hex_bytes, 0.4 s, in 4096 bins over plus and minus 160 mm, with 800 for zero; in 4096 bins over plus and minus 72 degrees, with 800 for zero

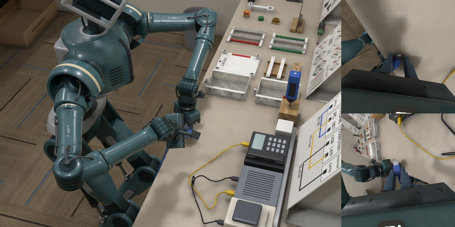R 47 1121 1286, 37 65 67, 4 71 -71, 15. L 56 1277 1471, -1 100 -1, 56 0 -83, 30. Base. Camera 1293, 0 63 78, 100 0 0

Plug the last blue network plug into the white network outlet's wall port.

800800800800800800FFF801800805800800800FFF800800800
